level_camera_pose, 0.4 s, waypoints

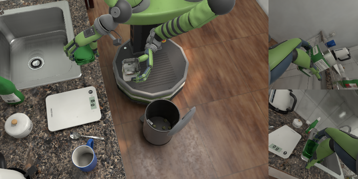R -185 748 565, -22 97 7, -94 -19 -29, 83, tips 14 -8 147, 23 90 144, 6 90 144. L -13 943 626, -87 7 -48, -49 -22 84, 81, tips 15 8 144, 23 -88 144, 6 -88 145. Camera 1837, 1 88 48, 100 -1 0
R454687391478597507406481471083t500500500i500500500m500500500 L497736406413507452451478584081t500500500i500500500m500500500

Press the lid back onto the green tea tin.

R454687391478597507406481471068t502524504i499478497m500486498 L476716400416500445445500584066t501479504i499520497m500510499
